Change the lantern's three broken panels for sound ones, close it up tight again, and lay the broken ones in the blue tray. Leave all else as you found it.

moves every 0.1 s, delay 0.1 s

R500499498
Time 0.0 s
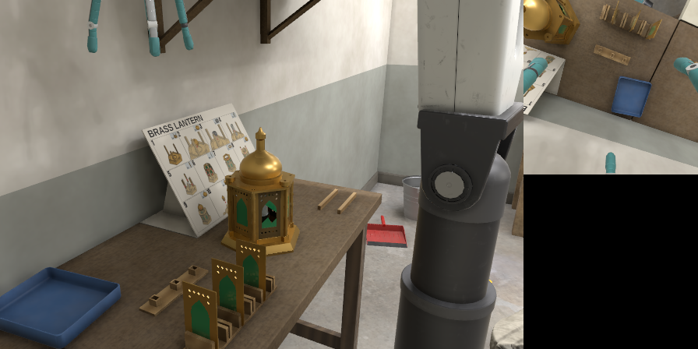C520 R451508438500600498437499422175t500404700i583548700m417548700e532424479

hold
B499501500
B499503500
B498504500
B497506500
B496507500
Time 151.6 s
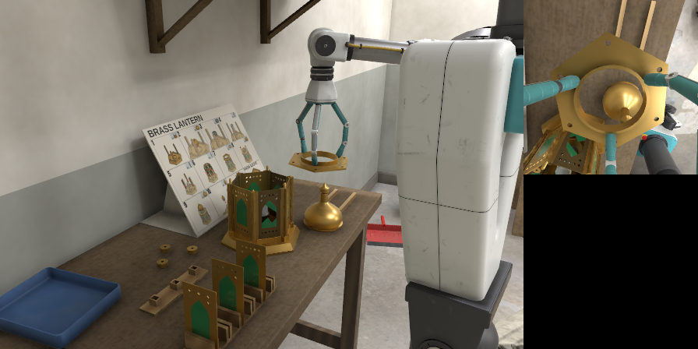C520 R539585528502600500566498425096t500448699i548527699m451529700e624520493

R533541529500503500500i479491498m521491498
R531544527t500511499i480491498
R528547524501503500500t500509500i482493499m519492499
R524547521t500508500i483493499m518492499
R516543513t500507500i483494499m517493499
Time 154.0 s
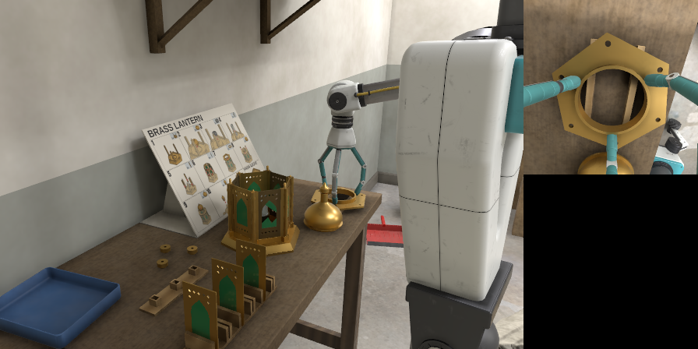C520 R556619544502600500562499422096t500450699i548528699m451530700e629525490

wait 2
R500498498500500500500t500504500i488495500m513495500
Rt500501500i495498500m505498500
Rt500499500i501500500m499500500
Rt500499500i501501500m499501500
Rt500498500i501501500m498501500
Rt500498500i502502500m498501500
Rt500494500i504503500m496502500
Rt500491500i505503500m495502500
Ri503501500m497501500
Rm500499500
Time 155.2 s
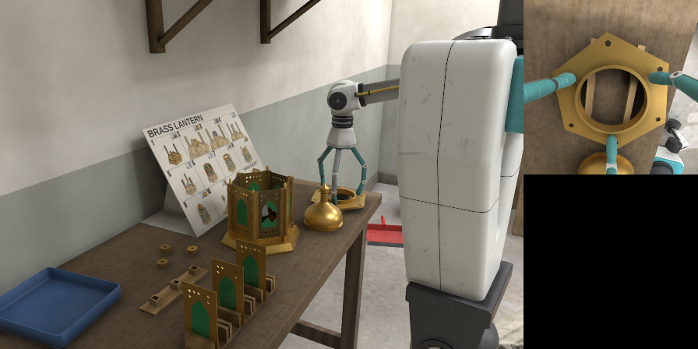C520 R556619544502600500562499422111t500440699i554532700m445533700e629525490

hold
R500495498
R500491498
R500486498m500499500
R500484498
R500487499
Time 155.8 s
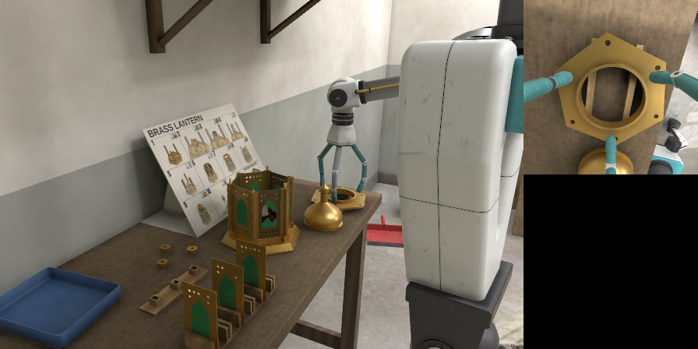C520 R555616544502600500562499422112t500438699i554531700m446532700e630524490

hold
hold
hold
R499489497500506500500t500503500i498499500m502499500
R497479495500512500500t500508500i493496500m507496500
R489466488500520500500t500512500i490494500m510494500
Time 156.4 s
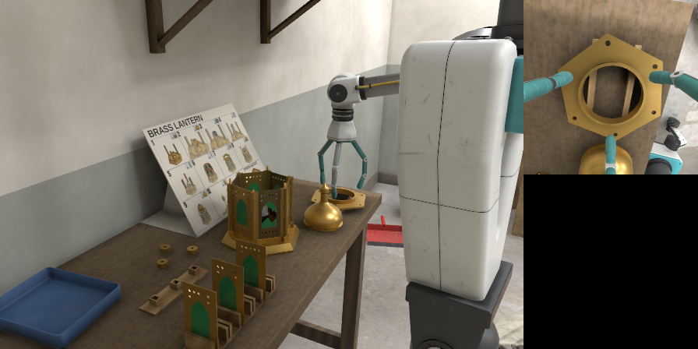C520 R555613544502600500561498421111t500438699i554531700m446531700e630524490

R480458479500527500500t500512500i490494500m510494500
R470454471500533500500t500512500i490494500m510494500
R463454465500536500500t500512500i490494500m510494500
R458457461500537500500t500512500i490494500m510494500
R456460458499537500500t500512500i490494500m511494500
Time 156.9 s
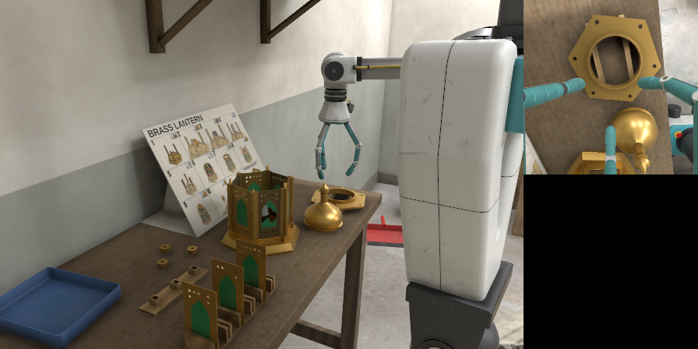C520 R547597536502600500526499403075t500457699i539522700m461522700e629522491

R455464456499537500500t500512500i489494500m511494500
R454466455499537500500t500512500i489494500m511494500e470500512
R453471454499537499500t500505500i489494500m511494500e464499513
R452475454500537499500t500505500i495497500m505497500e460500513
R452483454500536500500t500501500i499500500m501500500e461502511
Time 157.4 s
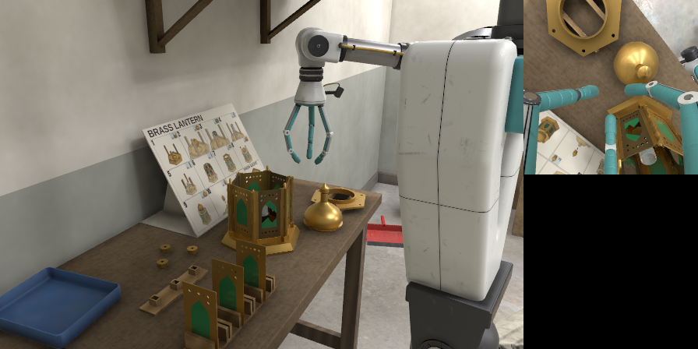C520 R528582519501600499472499404038t500476699i522513700m478513700e617522496

R455491457500533500500t500510498i491495497m509495497e463503509
R464498465499527500500t500501500i498499500m502499500
R475502475499520500500t500507498i490494497m510494497
R486502486t500496501i503502501m497502501
R495501493500505501500
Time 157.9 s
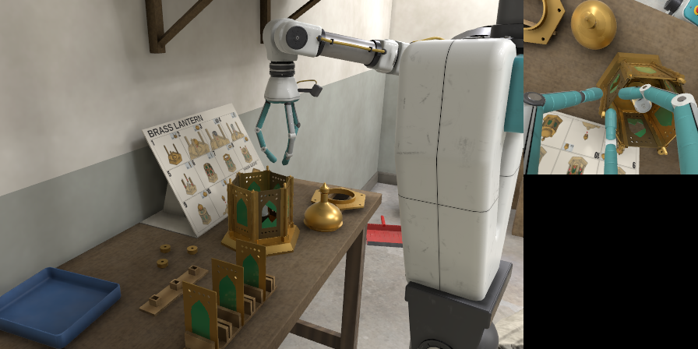C520 R511579503501600498434499425024t500481699i516509698m484509699e601523500

hold
Ri502501501
R500499499500500500500
hold
R500502498t500504500i496497500m503498500
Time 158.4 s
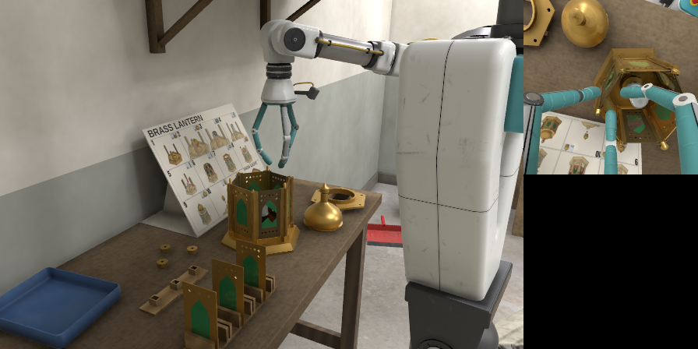C520 R510580502500600498430498428030t500478699i518511699m482511699e600523500

R500507498
R500514498t500504500
R500521498t500504499i495497498m505497499
R501522498t500512496i485491494m515491495
R500519498t500501500i498499500m501499500
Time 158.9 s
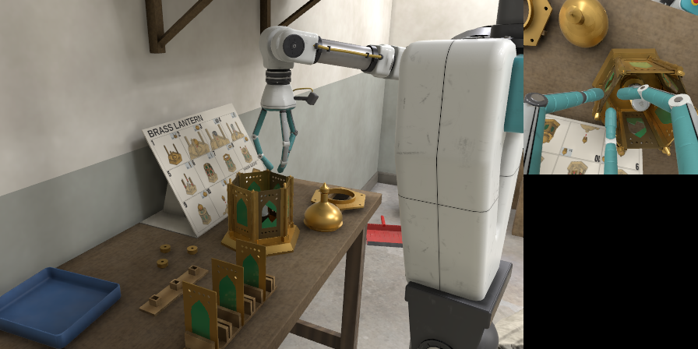C520 R510584501500600498430499428020t500483699i514508699m486509699e600525500

R500513498t500497502i505503503m496502502
R500507498t500493503
Ri505503501
Ri501501500
hold
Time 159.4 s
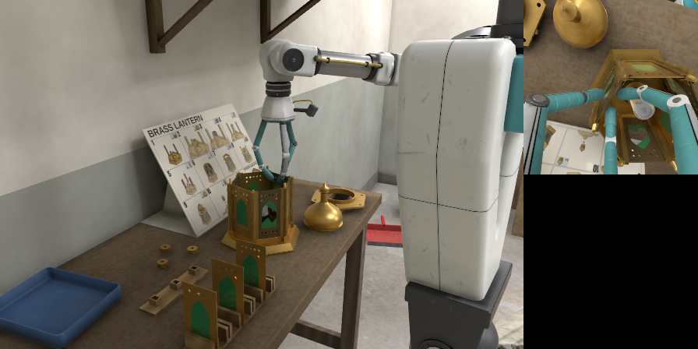C520 R510590501500600498430499428019t500484700i514508700m486508699e601527499

hold
Rt500506500i495497500m504498500
hold
Rt500506500i495497500m505497500
Rt500506500i495497500m504497500
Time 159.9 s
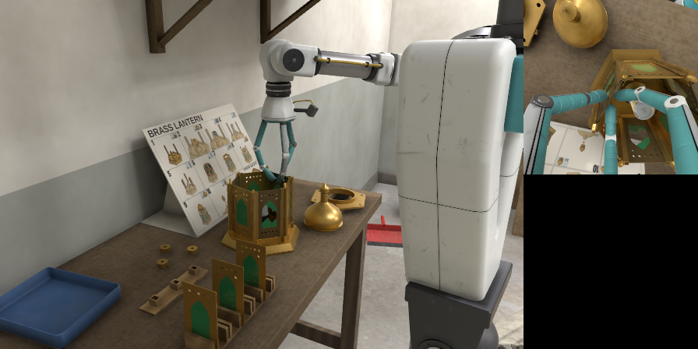C520 R510590501500600498430499428010t500489700i510506700m490506700e601527499

Rt500506500i495497500m504497500
Rt500506500i495497500m505497500
Rt500500499i499499499
Rt500504499i498498499m502498499
Rt500512495i488492494m510493494
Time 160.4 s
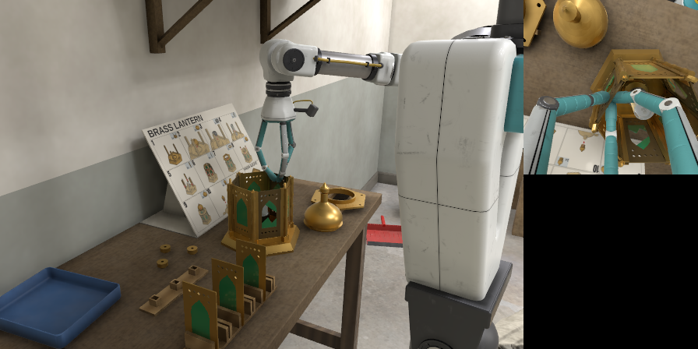C520 R510590501500600498430499428002t500492700i506504700m494504700e601527499

Rt500520492i479487490m519488490
Rt500524489i474484486m524484486
Rt500522490i476484487m524485487
hold
Rt500521491i476484487
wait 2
R500489498
R500478498
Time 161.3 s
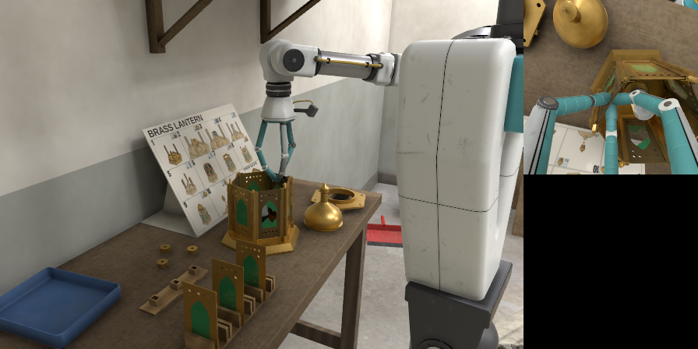C520 R510590501500600498430499428000t500494699i503504699m496504699e601527499

R499466498
R499457499
R499452499
R500450498e495482502
R501450498e495481501
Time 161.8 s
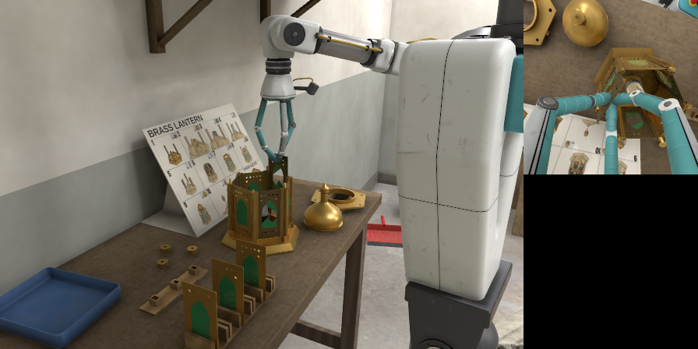C520 R509575501500600498430499428000t500495699i503504699m496504699e599523500

R501452498e494480501
R499455497e494481501
R496462495500501500500e494481501
R489473489501504502500e491483500
R481484481501507503500
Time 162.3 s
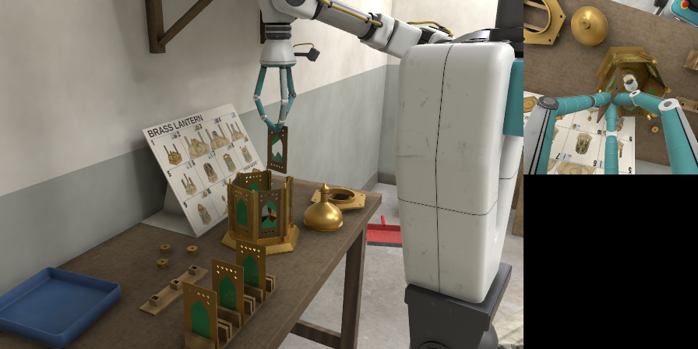C520 R509557501500600498430498429000t500495699i503504699m496504699e596515500

R469492470502510505500
R459497461502513506500
R452498456502515508500
R449499453501516509500
R449500452501517510500e462499498
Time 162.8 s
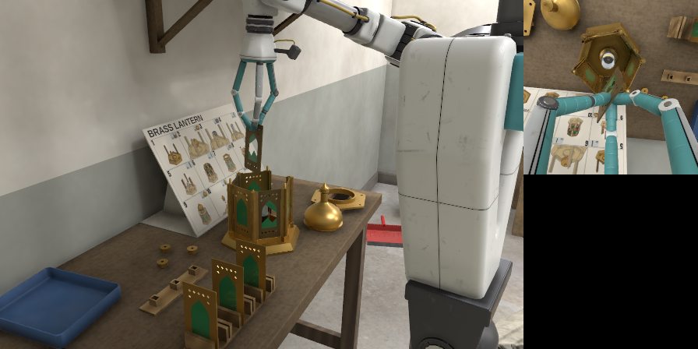C520 R493554488492600501419494441000t500495699i503504699m496504699e586512501

R449502452501517510500
R449505453500517510500
R449509453500517510500
R450515454499517510500
R451519455499516510500
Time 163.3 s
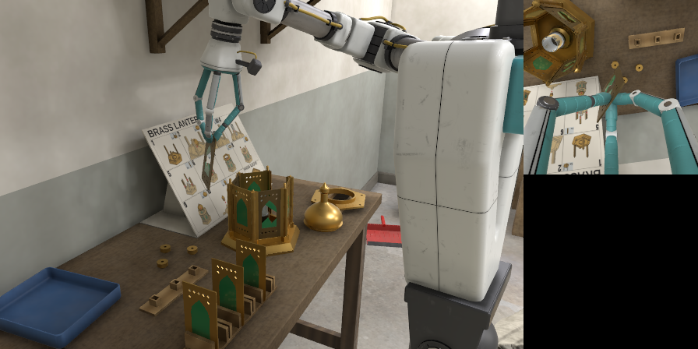C520 R471557468479598506409483463000t500495699i503504699m496504699e566512499

R452523455499516511500e460515488
R452525455499516511500e458516485
R452525456498516511500e459518483
R453526456498516511500
R453526457497515511500
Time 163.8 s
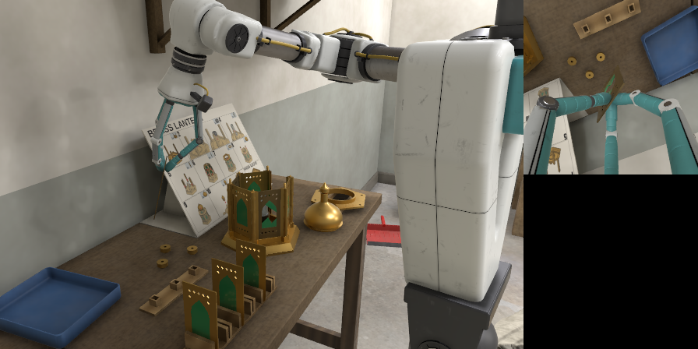C520 R450567450468594511406469486000t500495699i503504699m496504699e546518493

R454527456497515512500
R453526456497515512500
R453527456496515512500
R452526456496515512500
R453526456496515512500
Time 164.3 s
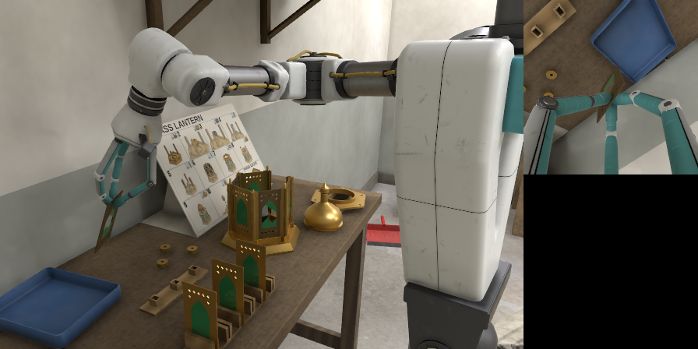C520 R429579432456589515411455509000t500495699i503504699m496504699e528528481

R456526458496514512500
R461526462496512511500
R470524471496510509500
R480520481497507507500
R490512490
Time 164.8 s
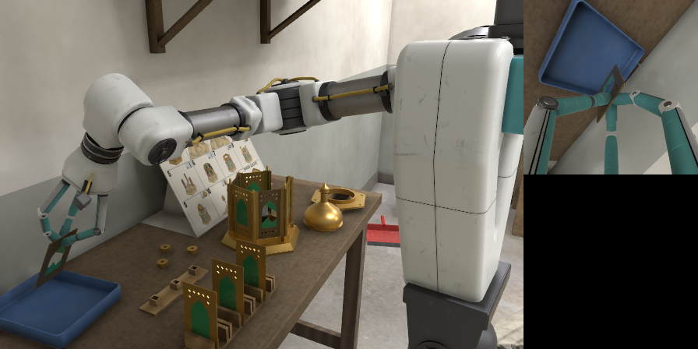C520 R411590417447583519422444528000t500495699i503504699m496504699e514540465

R497505495
hold
R501499498500500501500
hold
hold
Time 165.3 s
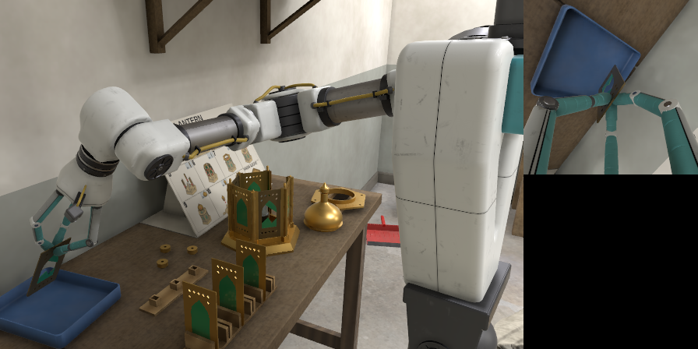C520 R410592416445581519424442530000t500495699i503504699m496504699e513543463

hold
R496505502t500518493i479486489m521487490
R492512504t500516494i482487491m519488491
R488519507t500515494i483488491m517489492
R487521507i484489492m516490492
R487521506t500514495i485489493m515490493
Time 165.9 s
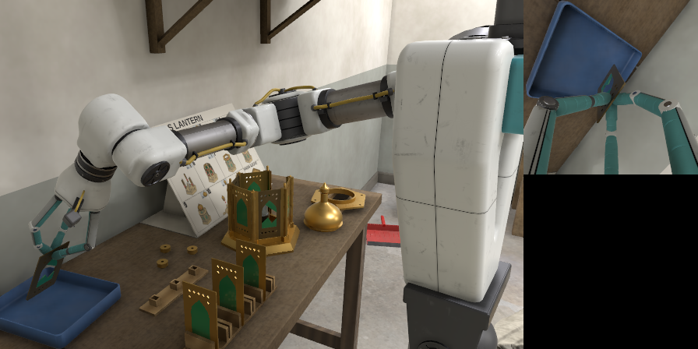C520 R408596417445581519425442530000t500494699i503504699m495504699e514545462

R489519505t500513495i486489493m514490493
R496517501i486490493
R505516497m514491493
R513518494t500512496i487490494m513491494e505510502
R516520492e507511503
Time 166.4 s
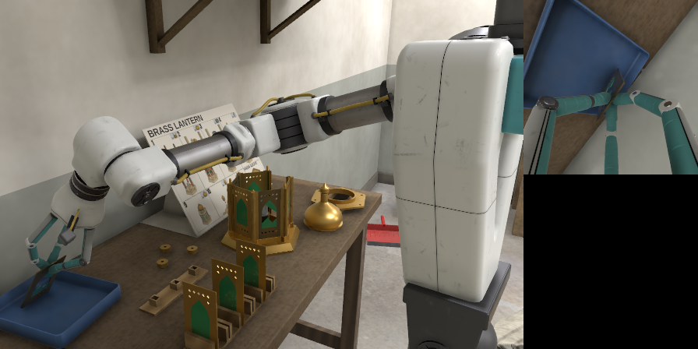C520 R404604419445581519424442530000t500494699i503504699m495504699e514549460

R517523492e508513503
R516525492e508515501
R513523494e507514500
R510520495e505511499
R506513497
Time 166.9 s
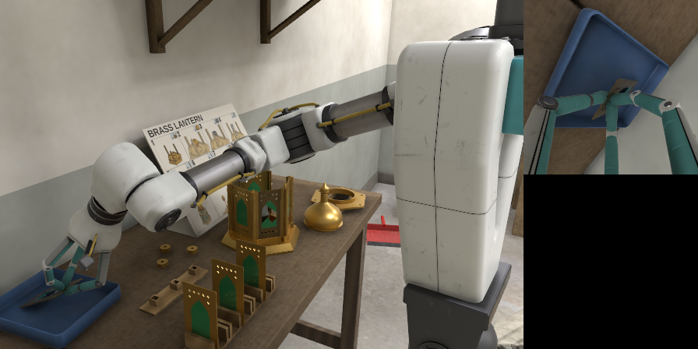C520 R411613416445581519425441530001t500491701i503505699m495504699e517554461

hold
hold
R501501499500501499500
hold
hold
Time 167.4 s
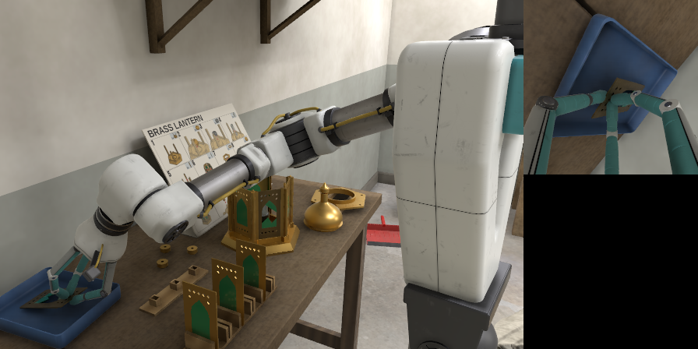C520 R412617416444581519425441530002t500490701i503505699m495505699e518556461

R500500499500500499500
Rt500514494i490491495m510492495
Rt500503496i501497498m500498498
Rt500491498i512504500m488504500
Rt500487499i517507501m484507501
Rt500487500i518508502m485507502
